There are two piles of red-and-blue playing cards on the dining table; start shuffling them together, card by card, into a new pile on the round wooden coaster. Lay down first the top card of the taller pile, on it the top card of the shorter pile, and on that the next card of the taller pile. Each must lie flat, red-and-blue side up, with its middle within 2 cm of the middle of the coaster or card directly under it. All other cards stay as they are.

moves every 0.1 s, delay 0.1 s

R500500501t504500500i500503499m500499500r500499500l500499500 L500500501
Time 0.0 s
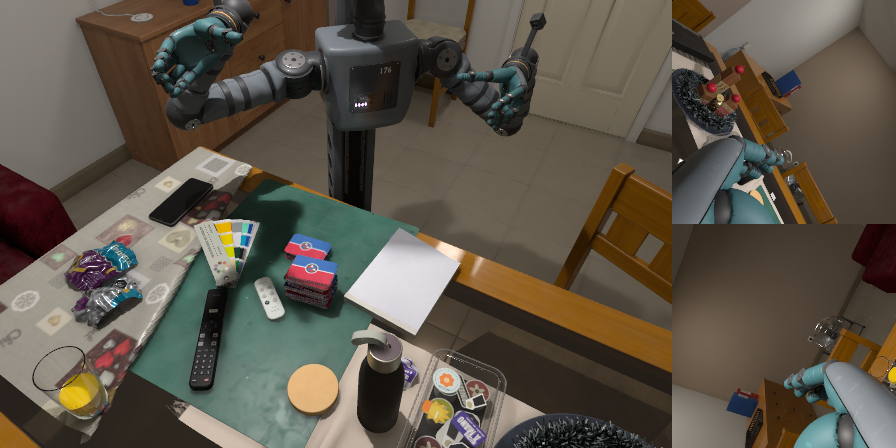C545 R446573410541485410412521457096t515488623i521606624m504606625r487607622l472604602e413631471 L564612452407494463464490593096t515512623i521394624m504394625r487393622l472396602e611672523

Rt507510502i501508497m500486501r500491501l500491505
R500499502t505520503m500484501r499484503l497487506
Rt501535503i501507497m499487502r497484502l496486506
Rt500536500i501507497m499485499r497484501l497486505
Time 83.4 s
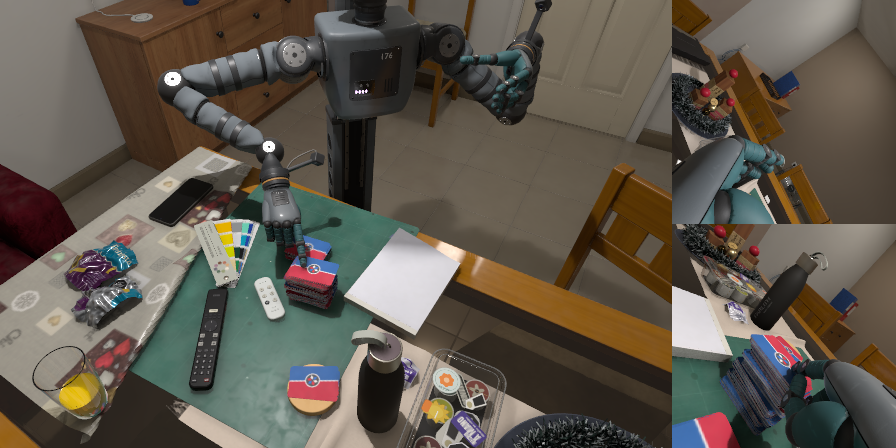C545 R471686418508594467522466409000t529583587i523624615m506535572r491533568l480534562e406625486 L564603452407494463463490593096t515512623i521394624m504394625r487393622l472396602e612663523

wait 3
R502500500
R504500499i501503498
R505499498i501505496
R505499498i501504497
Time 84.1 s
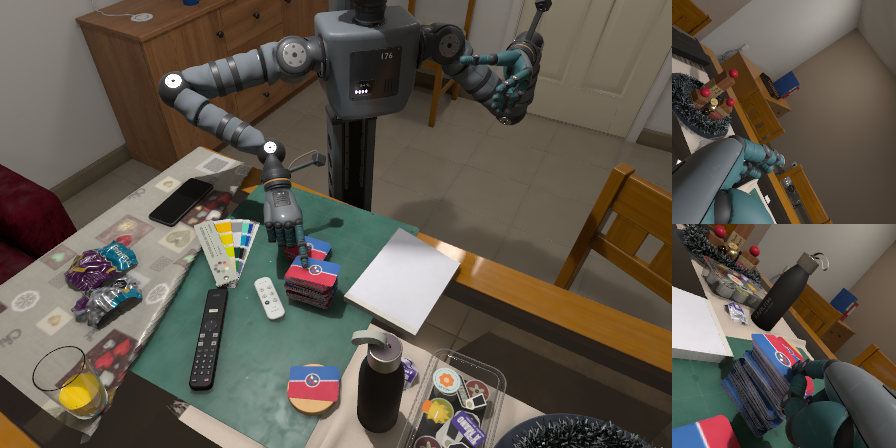C545 R473686417508594467522466409000t529583587i524626614m506535572r491533568l480534562e406627485 L564603452407494463463490593096t515512623i521394624m504394625r487393622l472396602e612663523

R503499499i500499500
hold
Ri500499500
R500500501i500504497
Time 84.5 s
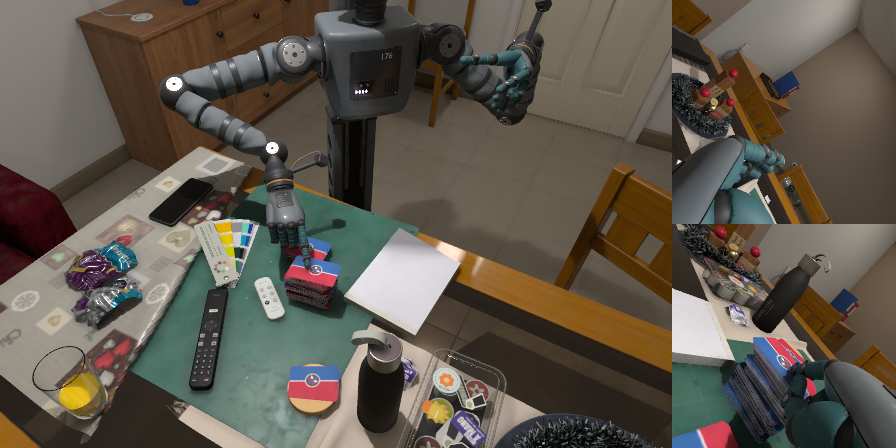C545 R474686416508594467522466409000t529583587i523623616m506535572r491533568l480534562e407628484 L564603452407494463463490593096t515512623i521394624m504394625r487393622l472396602e612663523

Ri500506496
hold
R500501501
Ri500498501
Ri500496502
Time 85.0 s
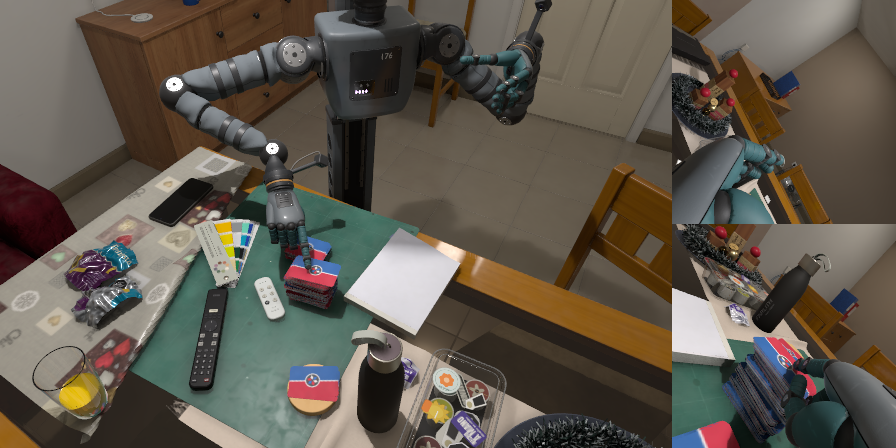C545 R474686416508594467522466409000t529583587i523627613m506535572r491533568l480534562e407628484 L564603452407494463463490593096t515512623i521394624m504394625r487393622l472396602e612663523

R500500501i500497502
hold
Ri500498502
R501500500
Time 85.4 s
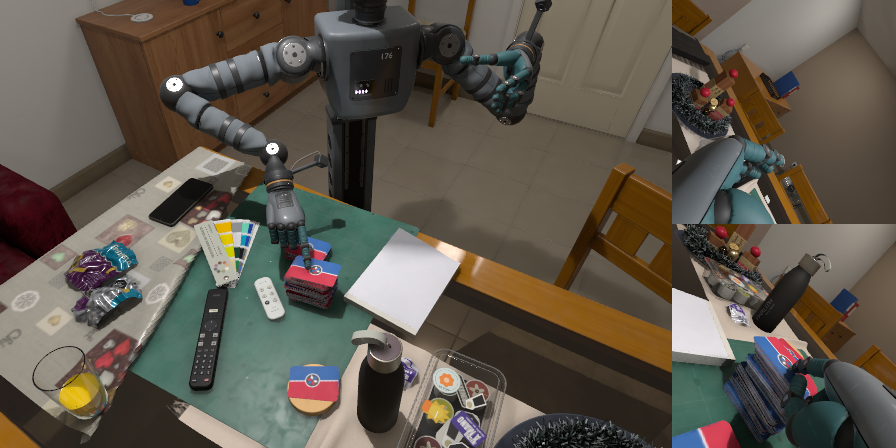C545 R474686416508594467522466409000t529583587i523625615m506535572r491533568l480534562e407628484 L564603452407494463463490593096t515512623i521394624m504394625r487393622l472396602e612663523

R503500499i500497502
R505500499
R505500498i500497502
R504500499i500499500
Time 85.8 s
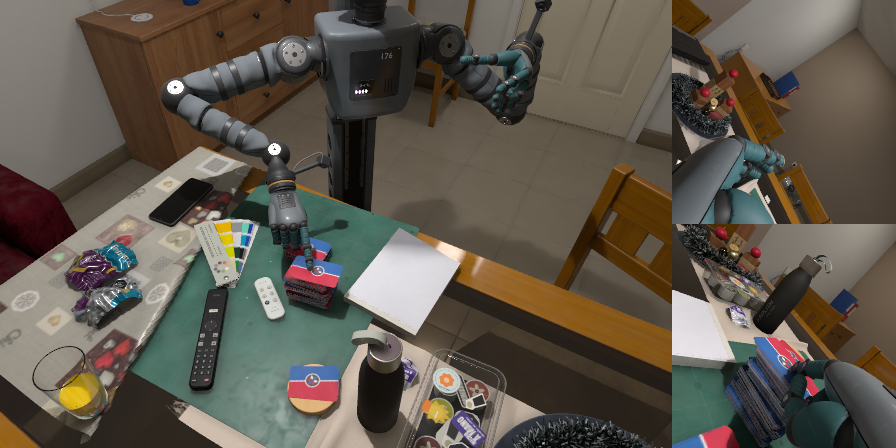C545 R476686415508594467522466409000t529583587i523623615m506535572r491533568l480534562e408630482 L564603452407494463463490593096t515512623i521394624m504394625r487393622l472396602e612663523

Ri500502498
Ri501506496
R500501501i501506496
Ri501506496
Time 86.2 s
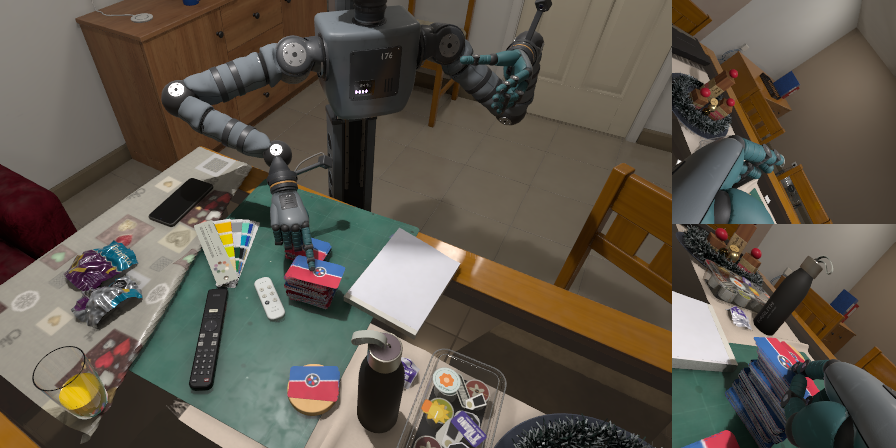C545 R476687415508594467522466409000t529583587i524628612m506535572r491533568l480534562e408630482 L564603451407494463463490593096t515512623i521394624m504394625r487393622l472396602e612663523

Ri500499500
Ri500496503
R502499500
R504499498i500501500
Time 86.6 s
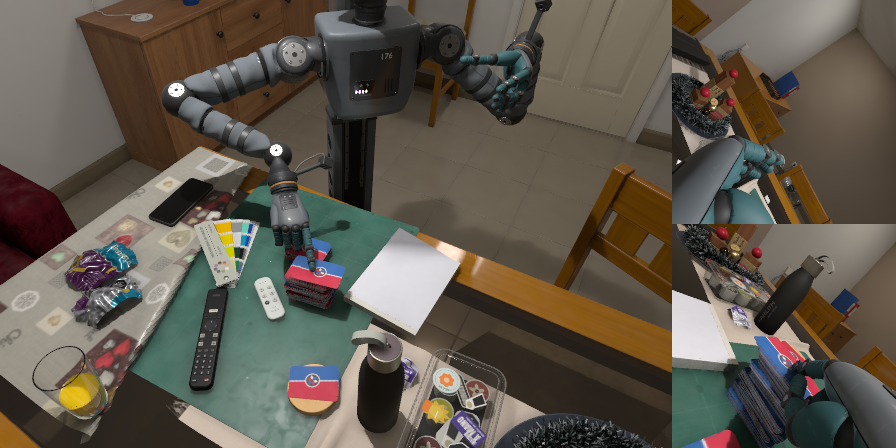C545 R476686415508594467522466409000t529583587i523625614m506535572r491533568l480534562e408630482 L564603452407494463463490593096t515512623i521394624m504394625r487393622l472396602e612663523

R505500498i500502499
R505500498i500504497
Ri500504497
Ri500499501
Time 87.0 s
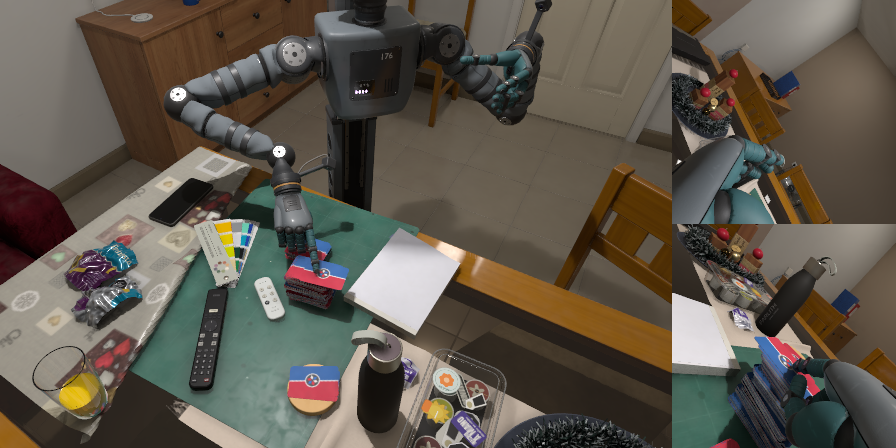C545 R478686414508594467522466409000t529583587i524629612m506535572r491533568l480534562e409632480 L564603451407494463463490593096t515512623i521394624m504394625r487393622l472396602e612663523

Ri500496503
hold
hold
Ri500498501
R502500500i500499500
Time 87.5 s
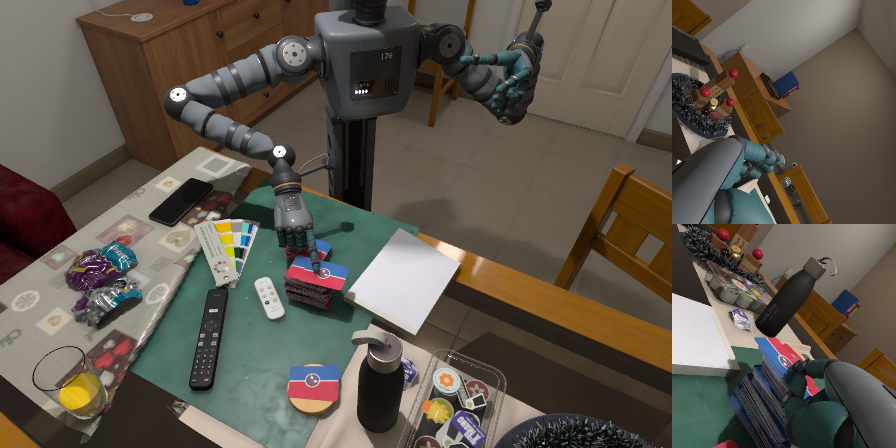C545 R478686414508594467522466409000t529583587i523625614m506535572r491533568l480534562e409632480 L564603452407494463463490593096t515512623i521394624m504394625r487393622l472396602e612663523

R504500499
R505500499i500499501
R505499498i499498502
Ri499495504
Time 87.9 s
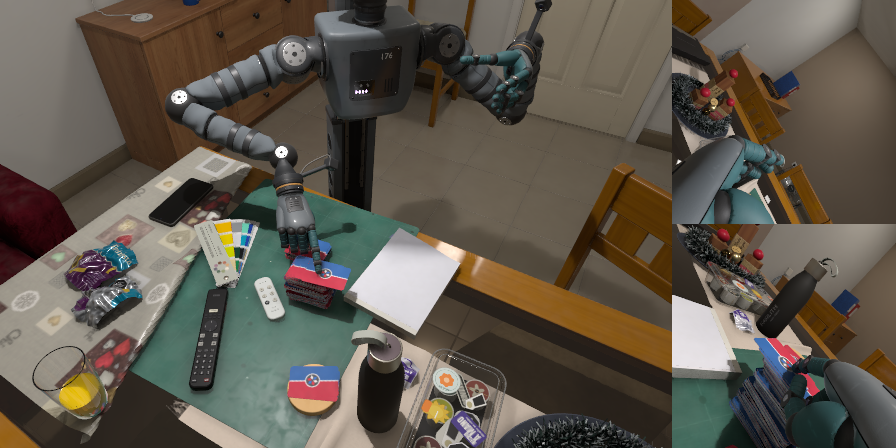C545 R480686413508594467522466409000t529583587i523625614m506535572r491533568l480534562e410634479 L564603452407494463463490593096t515512623i521394624m504394625r487393622l472396602e612663523

R501500500i500496502
hold
Ri501500500
hold
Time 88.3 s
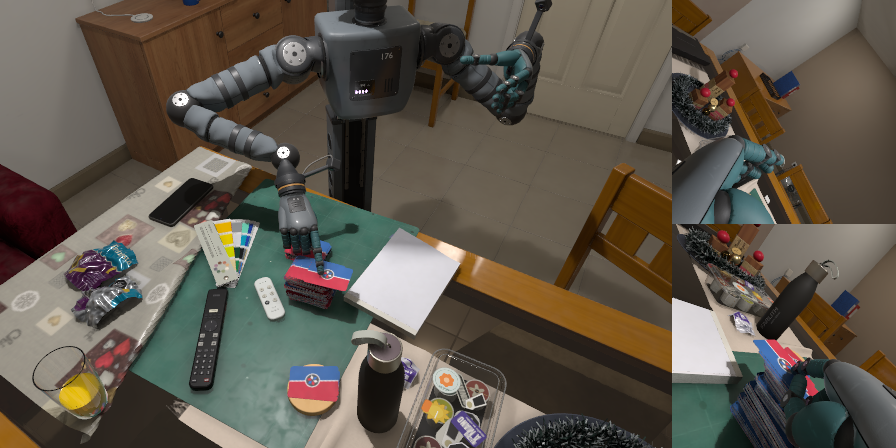C545 R480686413508594467522466409000t529583587i523623615m506535572r491533568l480534562e410634478 L564603452407494463463490593096t515512623i521394624m504394625r487393622l472396602e612663523

Ri501498502
Ri501498502
Ri500498501
Ri499499500
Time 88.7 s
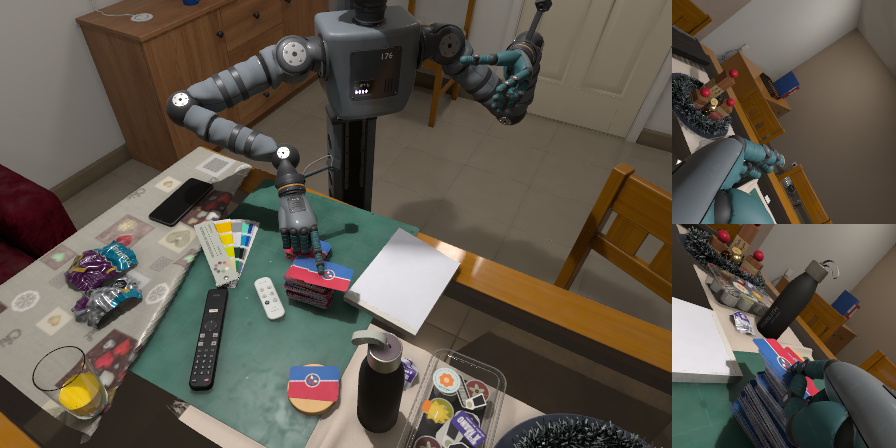C545 R480686413508594467522466409000t529583587i524623615m506535572r491533568l480534562e410634478 L564603452407494463463490593096t515512623i521394624m504394625r487393622l472396602e612663523

Ri499500500
Ri498501500
R500500501i498499501
Ri499499500
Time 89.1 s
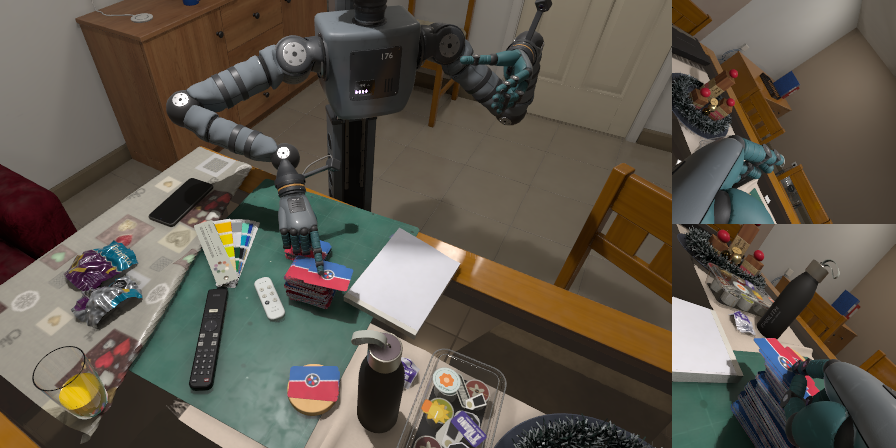C545 R480686413508594467522466409000t529583587i522624615m506535572r491533568l480534562e410634478 L564603452407494463463490593096t515512623i521394624m504394625r487393622l472396602e612663523

Ri500499501
Ri502502499
Ri504506496
Ri504505496
R500499501i501501499
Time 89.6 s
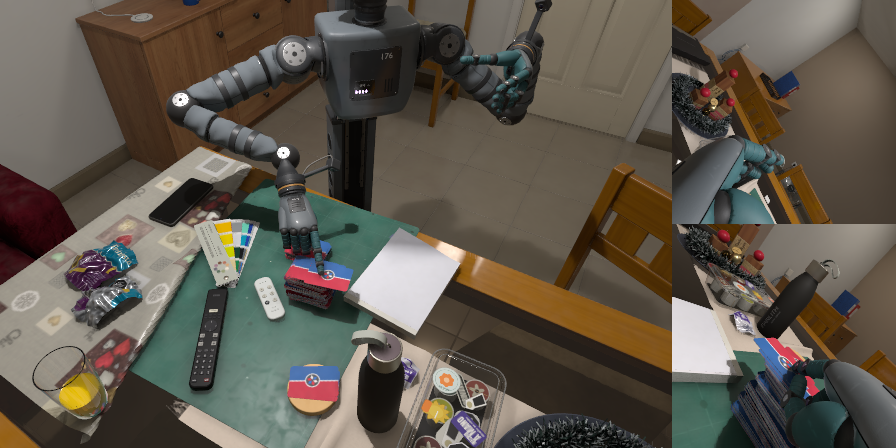C545 R480686413508594467522466409000t529583587i525627613m506535572r491533568l480534562e410634478 L564603451407494463463490593096t515512623i521394624m504394625r487393622l472396602e612663523

R500498501i498497502
hold
hold
Ri499505497
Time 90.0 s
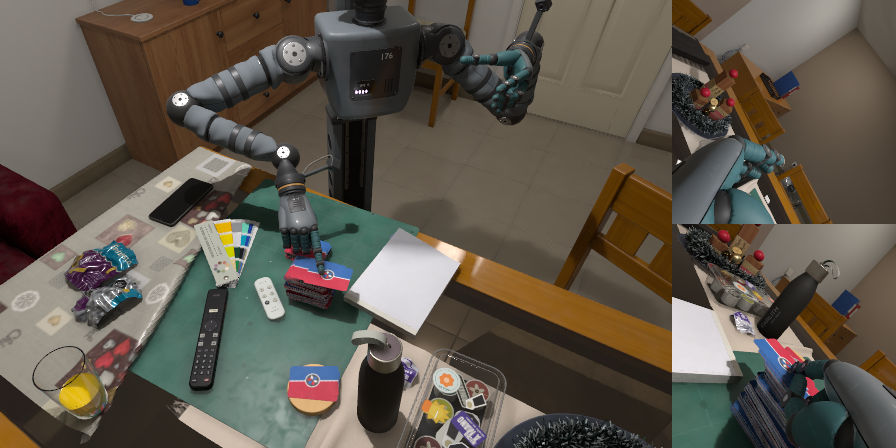C545 R480686413508594467522466409000t529583587i524624615m506535572r491533568l480534562e410634478 L564603452407494463463490593096t515512623i521394624m504394625r487393622l472396602e612663523

Ri499506496
hold
Ri500498501
Ri501496503
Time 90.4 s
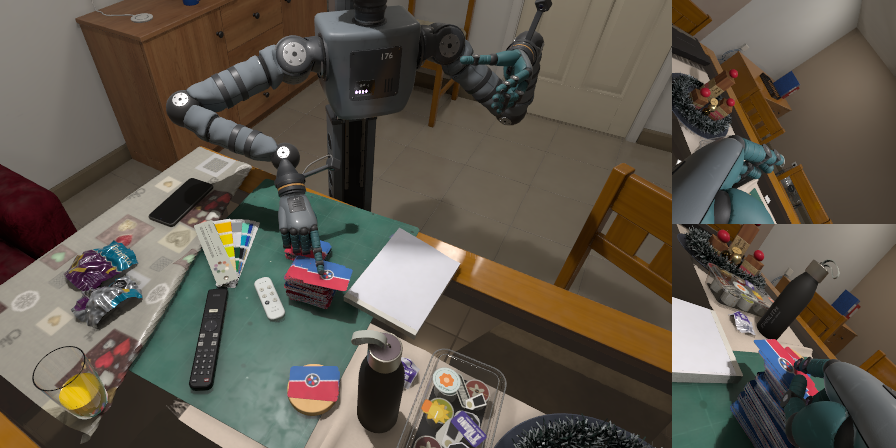C545 R480686413508594467522466409000t529583587i523629612m506535572r491533568l480534562e410634478 L564603452407494463463490593096t515512623i521394624m504394625r487393622l472396602e612663523

R500499501i501497502
hold
hold
hold
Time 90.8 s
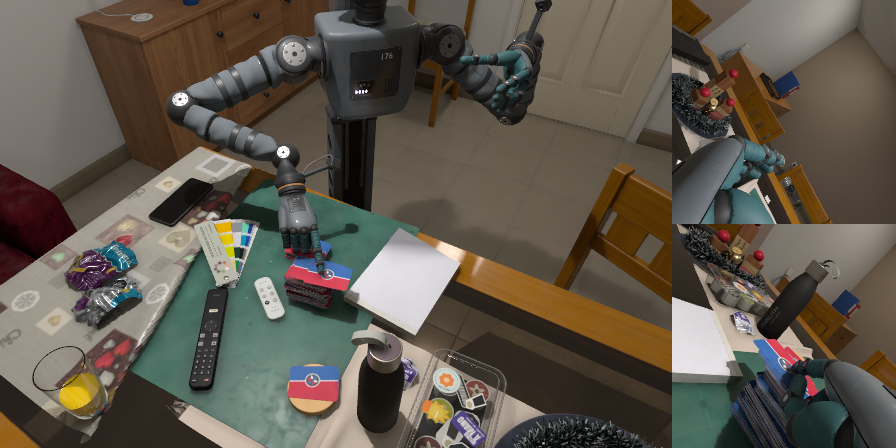C545 R480686413508594467522466409000t529583587i523624615m506535572r491533568l480534562e410634478 L564603452407494463463490593096t515512623i521394624m504394625r487393622l472396602e612663523

hold
hold
R500499501
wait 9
R500500501
hold
hold
R500500501
hold
hold
R500500501
hold
hold
R500500501
hold
hold
R502500500
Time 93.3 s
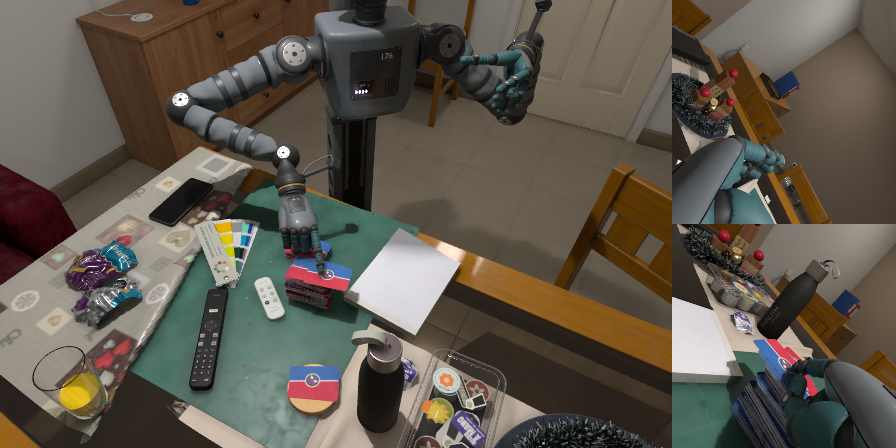C545 R480686413508594467522466409000t529583587i523624615m506535572r491533568l480534562e410634478 L564603452407494463463490593096t515512623i521394624m504394625r487393622l472396602e612663523

R503500499
R503499499
Ri500499501
hold
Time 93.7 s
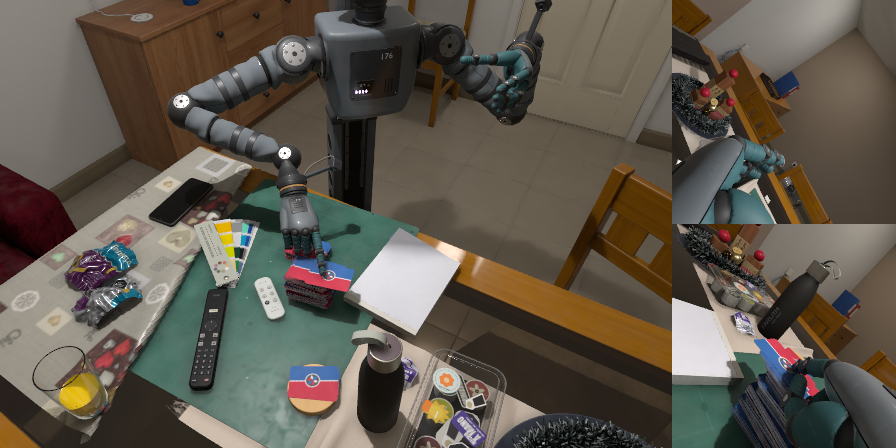C545 R481686412508594467522466409000t529583587i523625615m506535572r491533568l480534562e411635477 L564603451407494463463490593096t515512623i521394624m504394625r487393622l472396602e612663523

hold
R500500501
Ri500501499
hold
Ri500504497
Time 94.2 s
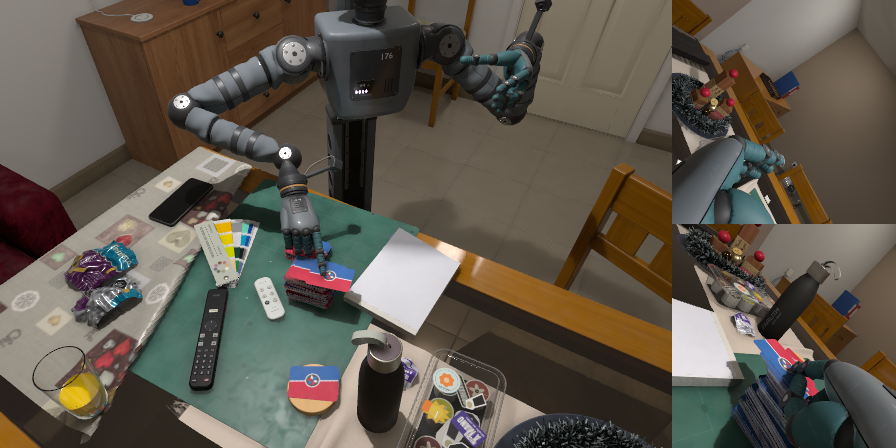C545 R481686412508594467522466409000t529583587i523623616m506535572r491533568l480534562e411635477 L564603452407494463463490593096t515512623i521394624m504394625r487393622l472396602e612663523

Ri500506496
hold
R501500500i500502498
R503499499i500497502
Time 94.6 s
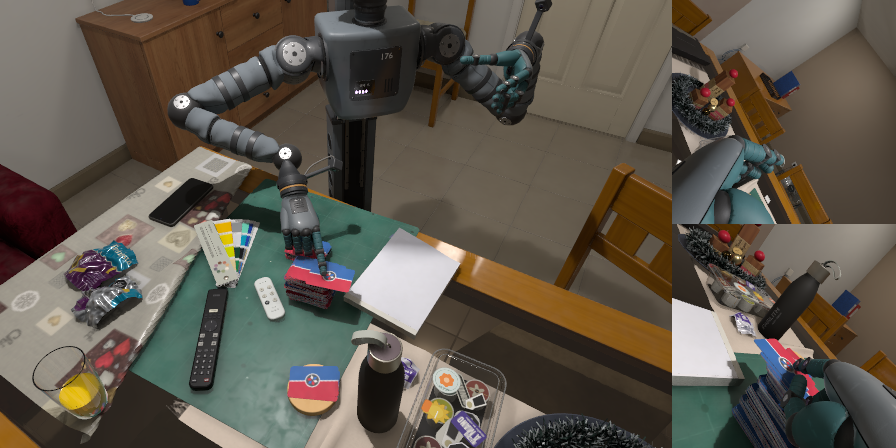C545 R482686412508594467522466409000t529583587i523628612m506535572r491533568l480534562e411635477 L564603452407494463463490593096t515512623i521394624m504394625r487393622l472396602e612663523

R503499499
Ri500497502
hold
hold
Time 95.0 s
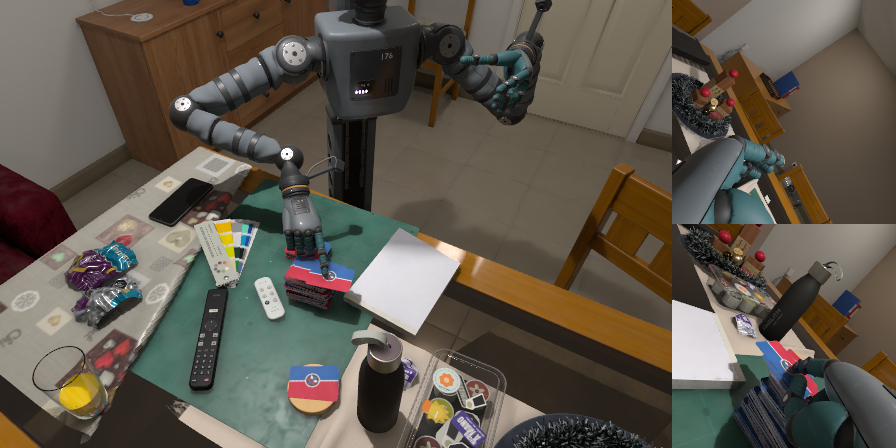C545 R482686411508594467522466409000t529583587i523624615m506535572r491533568l480534562e412636476 L564603452407494463463490593096t515512623i521394624m504394625r487393622l472396602e612663523

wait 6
Ri500499501
Ri500498501
Ri500499501
hold
Ri500499501
Ri500499501
hold
Ri501501499
Ri501505496
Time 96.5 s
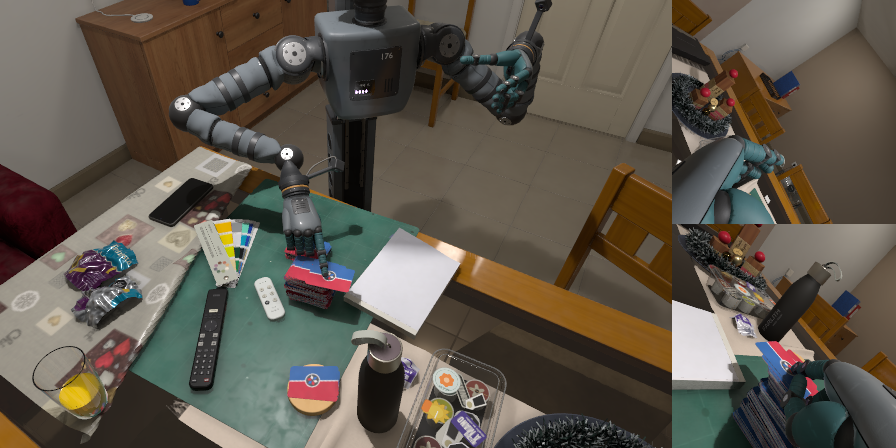C545 R482686411508594467522466409000t529583587i523623616m506535572r491533568l480534562e412636476 L564603452407494463463490593096t515512623i521394624m504394625r487393622l472396602e612663523

hold
Ri500506496
Ri500506496
Ri500501499
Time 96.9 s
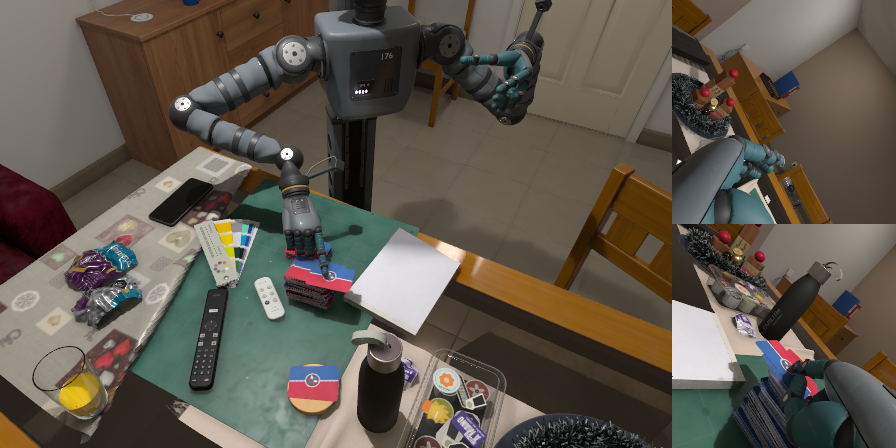C545 R482686412508594467522466409000t529583587i524628612m506535572r491533568l480534562e412636476 L564603451407494463463490593096t515512623i521394624m504394625r487393622l472396602e612663523

Ri500497502
R502499500i500496502
R504499499i500501500
Ri500505496
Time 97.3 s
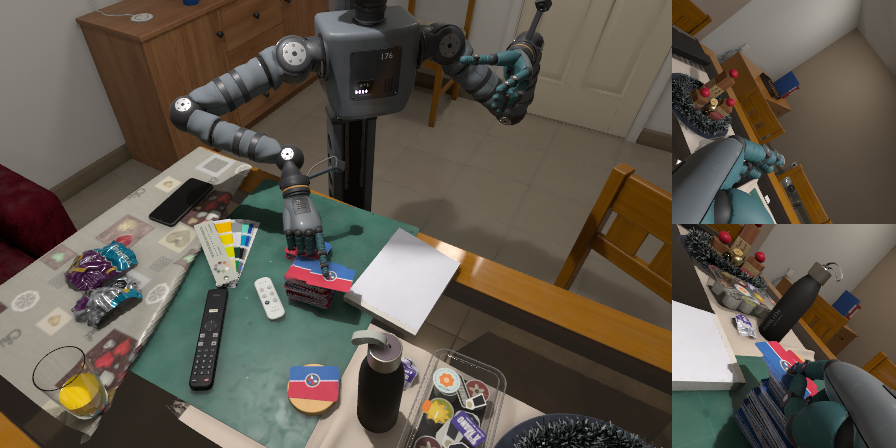C545 R483686411508594467522466409000t529583587i523623616m506535572r491533568l480534562e412637476 L564603452407494463463490593096t515512623i521394624m504394625r487393622l472396602e612663523

Ri500506496
Ri500501499
Ri500497502
R500499500i500496503
R501491501501503500500
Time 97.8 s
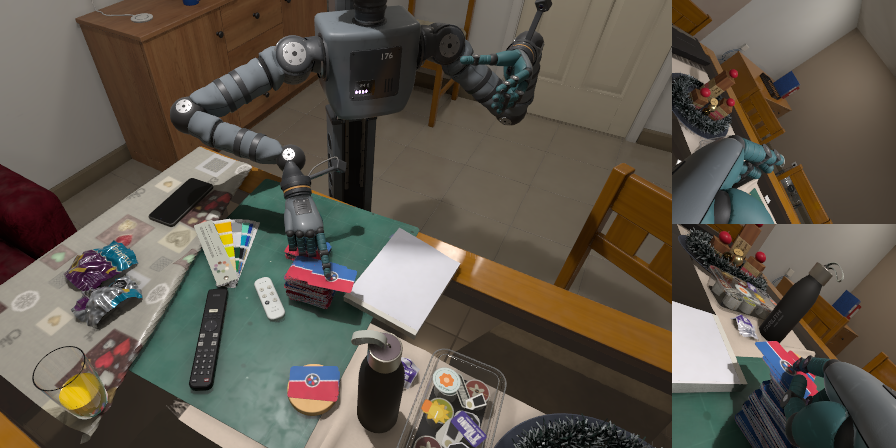C545 R483686411508594467522466409000t529583587i523626614m506535572r491533568l480534562e412637476 L564603452407494463463490593096t515512623i521394624m504394625r487393622l472396602e612663523

R503480502503505499500
R506474502505508499500
R508474503507510499500
R508474504508511498500
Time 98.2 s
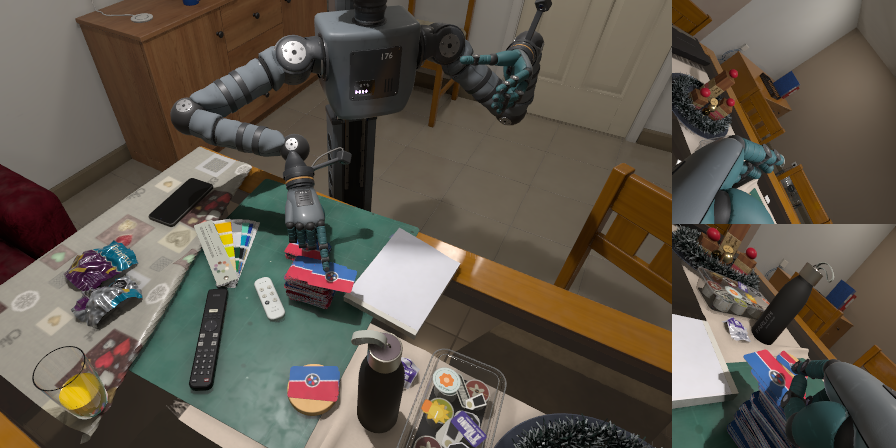C545 R486676412506596473511473404000t529583587i523624615m506535572r491533568l480534562e416637471 L564603452407494463463490593096t515512623i521394624m504394625r487393622l472396602e612663523

R507475504508512498500
R505483503505508499500
hold
hold
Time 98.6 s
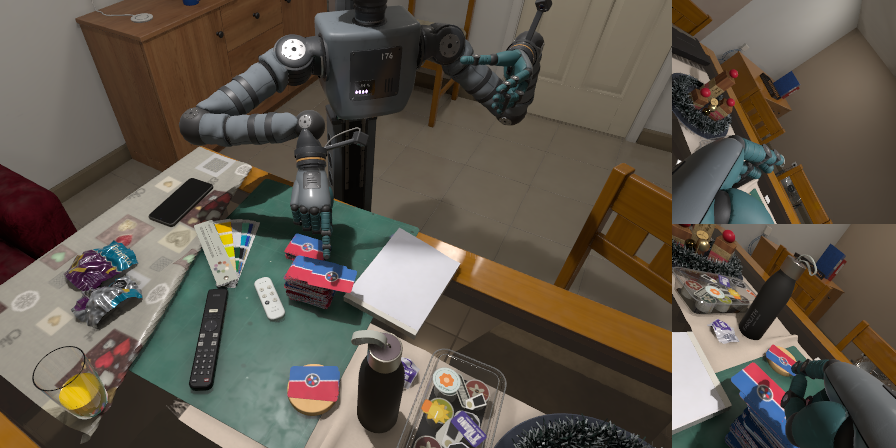C545 R488669413505598480499480402000t529583587i523624615m506535572r491533568l480534562e421637464 L564603451407494463463490593096t515512623i521394624m504394625r487393622l472396602e612663523

hold
hold
hold
R504498486504505499500t495473525i500457510m499511532r500505499l499503499e513501487
R509495472507510498500t489429537i500462510m501549552e526501475
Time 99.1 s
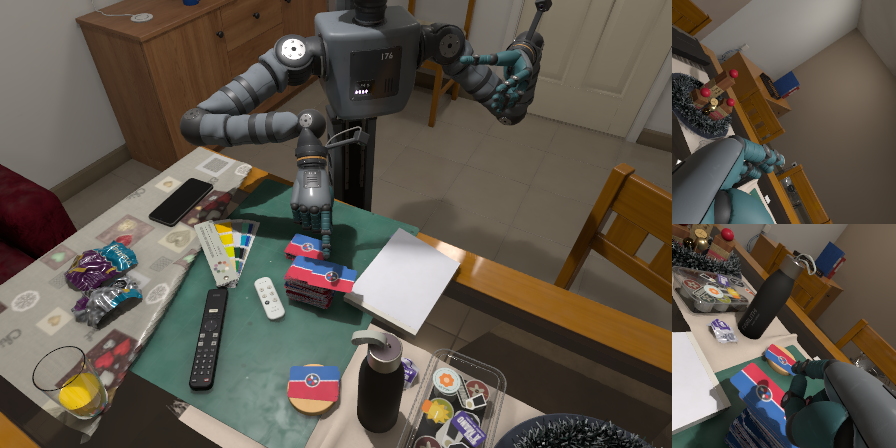C545 R488669410505598482495483402000t528579594i524613621m504535581r491534567l480534561e423637462 L564603452407494463463490593096t515512623i521394624m504394625r487393622l472396602e612663523

R512494467508512498500t489432531i500477505m502548544
R511495468508512499500t492453513m501536517r500502500l500501500
R509498474507510499500t495476501m499517503r499503499l500503499
R506502481505508498500
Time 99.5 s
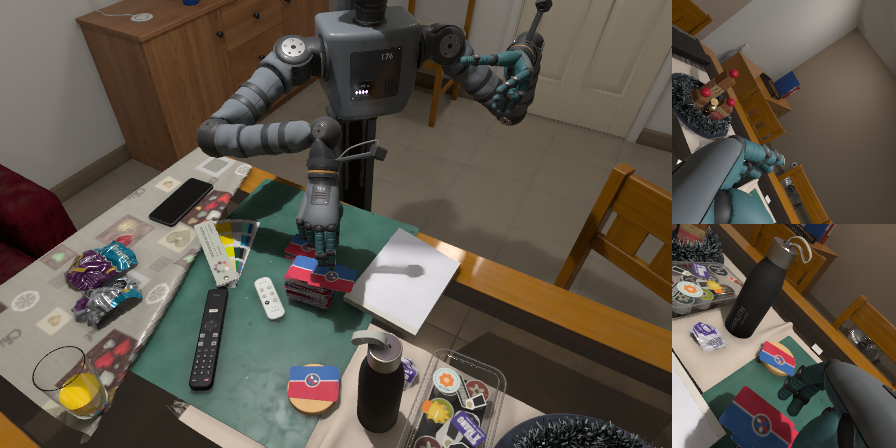C545 R493667398505600493480494402059t517512625i524590626m506583624r491538567l479537561e436638451 L564604451407494463463490593096t515512623i521394624m504394625r487393622l472396602e612663523

R503503490503505499500l500501500
hold
hold
Rl500500499
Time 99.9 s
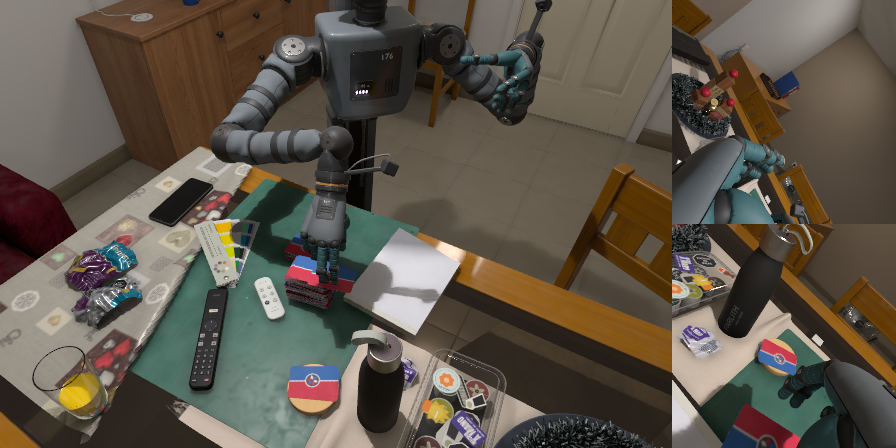C545 R494668394506600497474499403071t515504624i524590626m506590625r490540566l479539560e439638450 L564603452407494463463490593096t515512623i521394624m504394625r487393622l472396602e612663523

R500501500
R506508499
R511515498
R511516498
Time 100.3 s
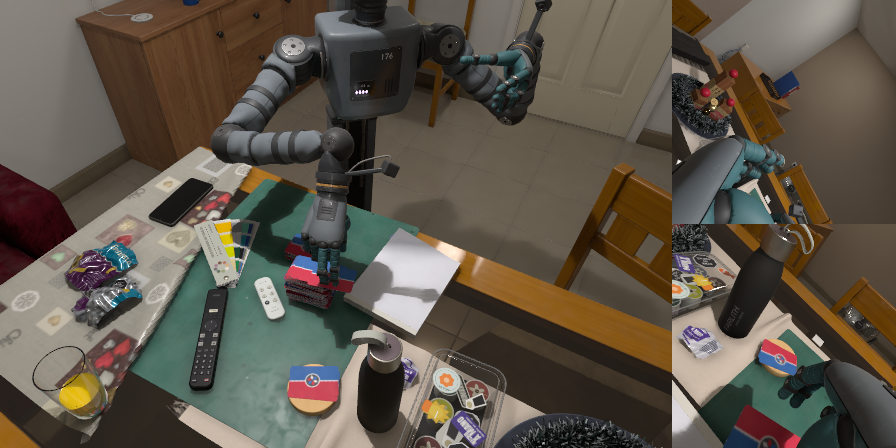C545 R497672393506600497474499403072t515503624i524590626m506590625r490540566l478539559e441639449 L564603452407494463463490593096t515512623i521394624m504394625r487393622l472396602e612663523

R509514499
R505512499
R502510500
R500506501
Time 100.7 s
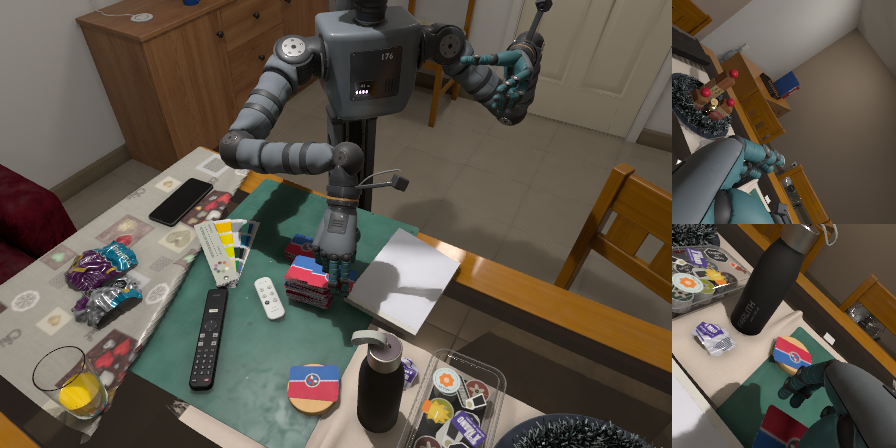C545 R500677392506600497474499403072t515503624i524590626m506590625r490540566l478539559e444642449 L564603452407494463463490593096t515512623i521394624m504394625r487393622l472396602e612663523

R499503501
hold
R499500501
R500500501
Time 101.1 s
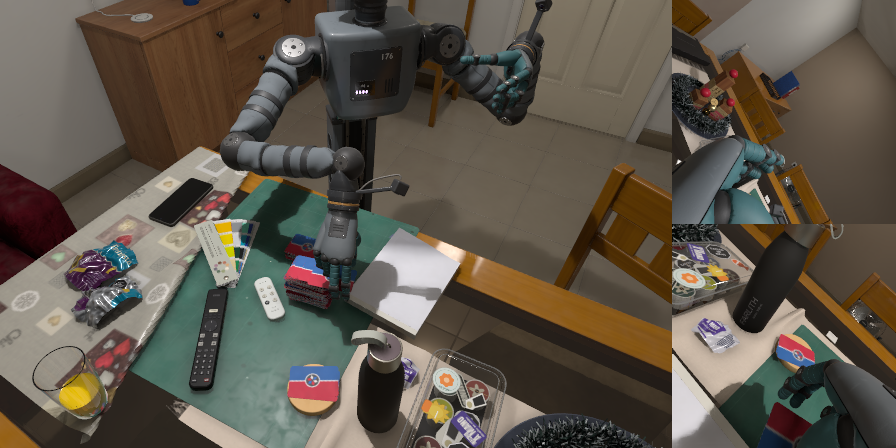C545 R500679392506600497474498403072t515503624i524590626m506590625r490540566l478539559e444643449 L564603452407494463463490593096t515512623i521394624m504394625r487393622l472396602e612663523

hold
hold
hold
R499500501
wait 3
Rt500506500i500496500m500494500
Rt500510500i500491500m500490500
Rt500505500i500491500m500495500
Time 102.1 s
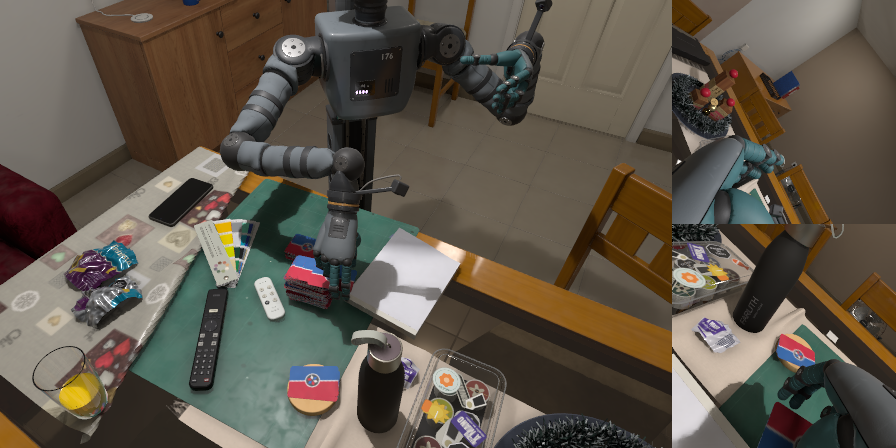C545 R500679392506600497474498403062t515509624i524586626m506584625r490540566l478539559e444643449 L564603452407494463463490593096t515512623i521394624m504394625r487393622l472396602e612663523

Rt500504500i500497500m500496500
Rt500501500i500501500m500499500
Rt500502500r500500499
Rm500498500l501501499
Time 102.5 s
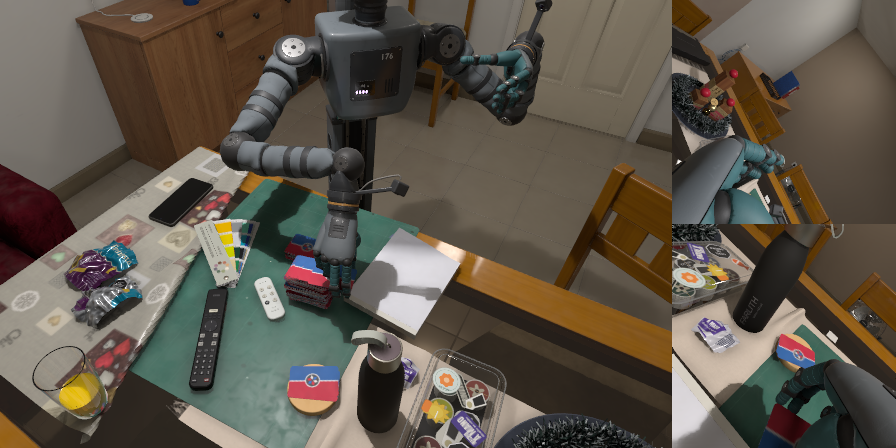C545 R499679392506600497474498403057t515511624i524583626m506582625r490540565l478539559e444643449 L564603452407494463463490593096t515512623i521394624m504394625r487393622l472396602e612663523

Rt500502500i500499500r500500498l501501498
hold
Rl500500499
hold
Ri499498500
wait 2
Ri499498500
hold
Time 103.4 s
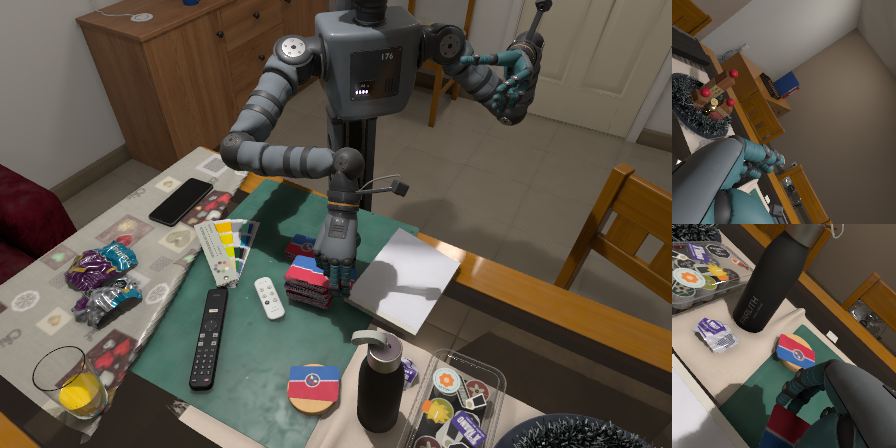C545 R499679392506600497474498403056t515510624i522581626m506581626r490540564l479539557e444643449 L564603452407494463463490593096t515512623i521394624m504394625r487393622l472396602e612663523

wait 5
R500498501
R500496501
R499494501
R499492501
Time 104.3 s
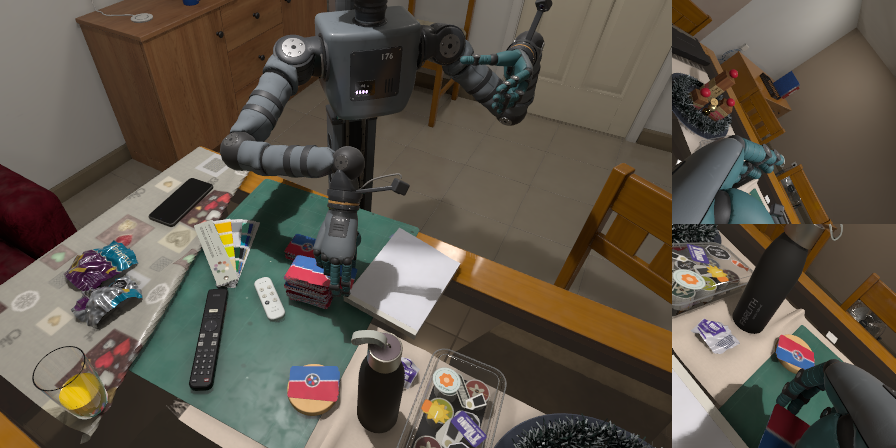C545 R500677392506600497474498403056t515510624i522581626m506581626r490540564l479539557e444642449 L564603452407494463463490593096t515512623i521394624m504394625r487393622l472396602e612663523

R499491501
R500491501
R500494501
hold
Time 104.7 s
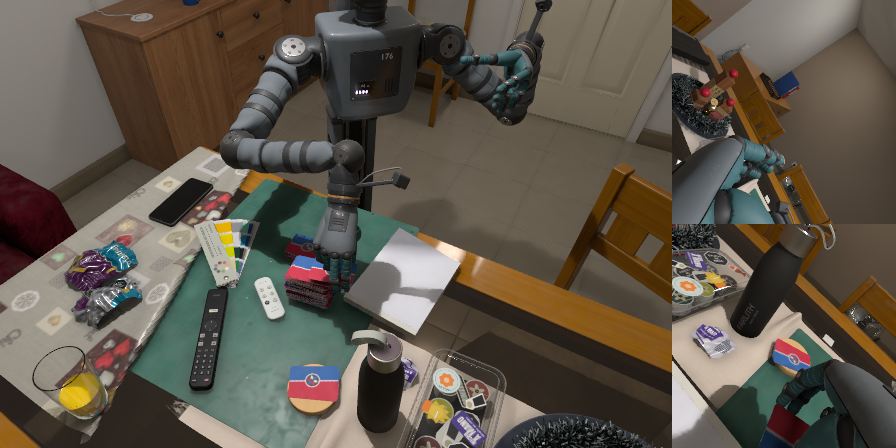C545 R500674392506600497474498403056t515510624i522581626m506581626r490540564l479539557e444641449 L564603452407494463463490593096t515512623i521394624m504394625r487393622l472396602e612663523

hold
R499498499500499500500
R498497496
R497497493499500499500
R498497490
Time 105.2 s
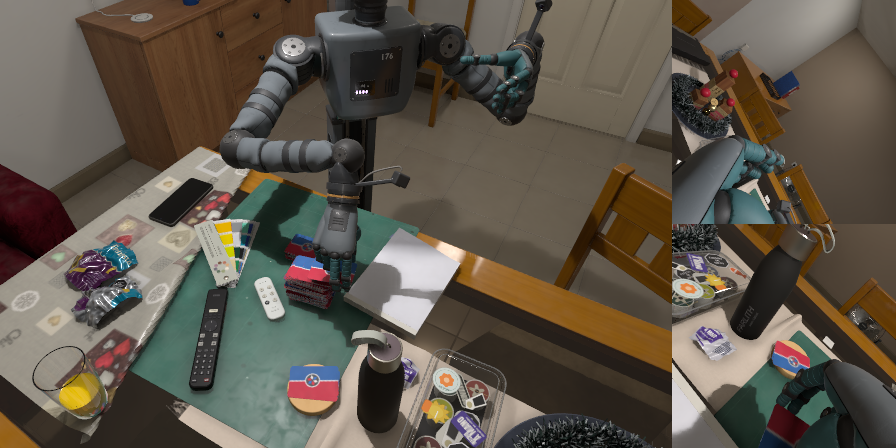C545 R499673391506600497475498403056t515510624i522581626m506581626r490540564l479539557e444640448 L564603452407494463463490593096t515512623i521394624m504394625r487393622l472396602e612663523

R497498487499499499500
R496500485498498499500e500496499
R495502483497498499500
R495504481497497499500
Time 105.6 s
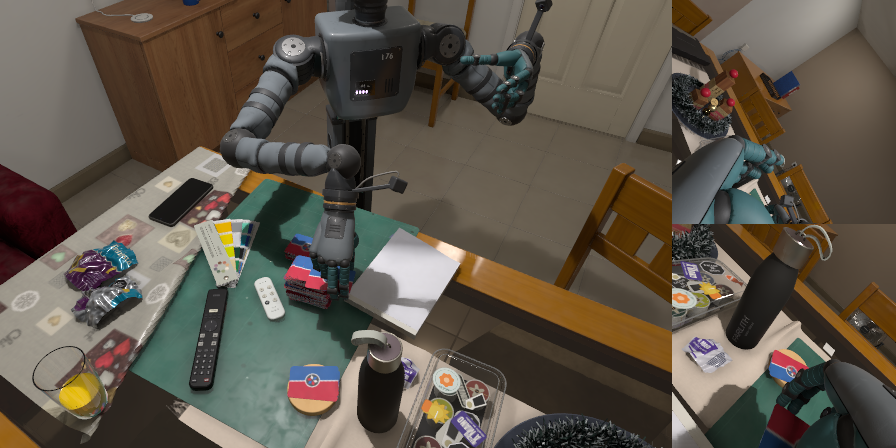C545 R498673384508600495477497403056t515510624i522581626m506581626r490540564l479539557e444639448 L564603451407494463463490593096t515512623i521394624m504394625r487393622l472396602e612663524

R495506478497497498500
R494506475497497498500
R494507474497497498500
R495507475497497498500
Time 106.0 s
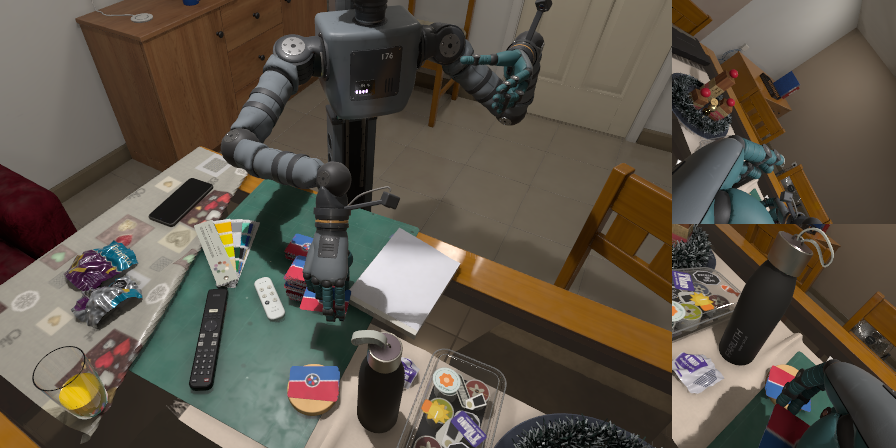C545 R496676373510599491481494402056t515510624i522581626m506581626r490540564l479539557e446640447 L564603452407494463463490593096t515512623i521394624m504394625r487393622l472396602e612663524

R494508476497497498500
R494509476496497498500
R494510476496497498500
R495511476496497498500
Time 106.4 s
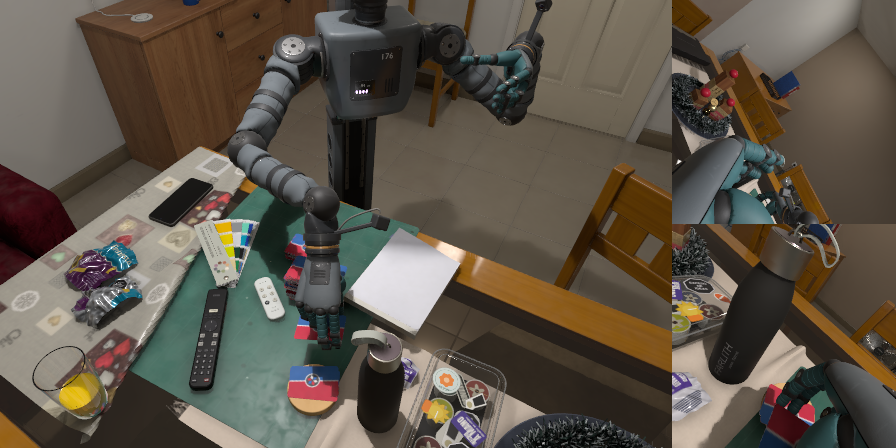C545 R493680362514598488486490402056t515510624i522581626m506581626r490540564l479539557e450640446 L564603452407494463463490593096t515512623i521394624m504394625r487393622l472396602e612663524

R496511478497497498500
R496511482497497498500
R497510485497498498500
R497510488497498498500
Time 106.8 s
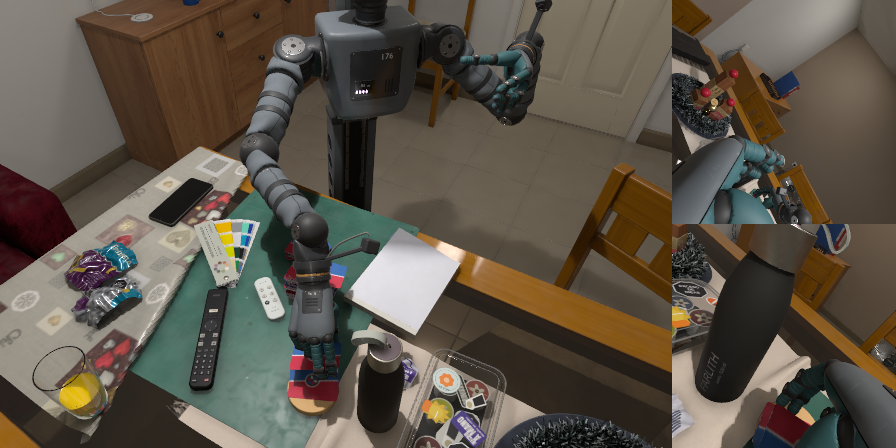C545 R492685352517597485490487401056t515510624i522581626m506581626r490540564l479539557e457641444 L564603451407494463463490593096t515512623i521394624m504394625r487393622l472396602e612663524

R498509492
R498509496499499499500
R499507499
R499505500499499500500
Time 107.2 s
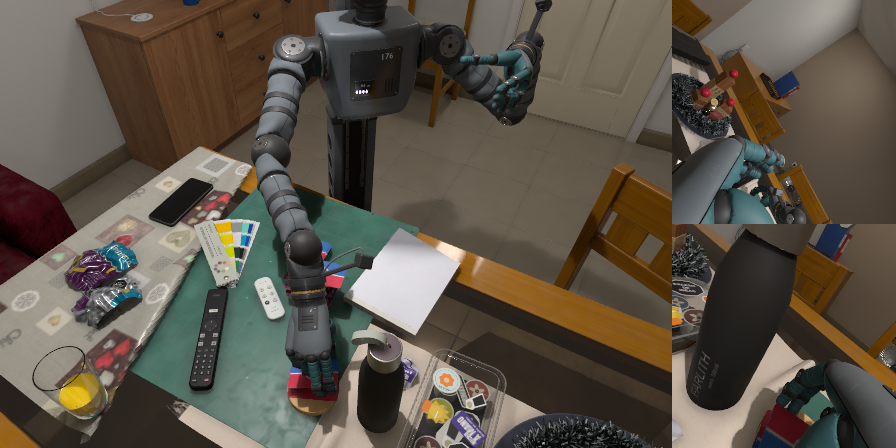C545 R491690348519597483492485402056t515510624i522581626m506581626r490540564l479539557e462641444 L564603452407494463463490593096t515512623i521394624m504394625r487393622l472396602e612663524

R500503501
hold
hold
hold
